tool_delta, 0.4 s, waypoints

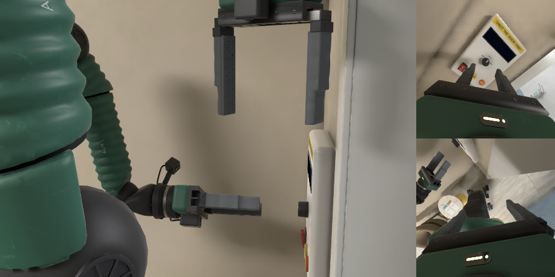R 69 66 490, 0 100 0, 76 0 -65, 110. L 82 284 738, 98 0 -19, -16 -50 -85, 55. Camera 1529, 0 20 98, 100 2 0

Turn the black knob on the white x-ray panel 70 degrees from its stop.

R500500500500500500500 L500500482499500500500
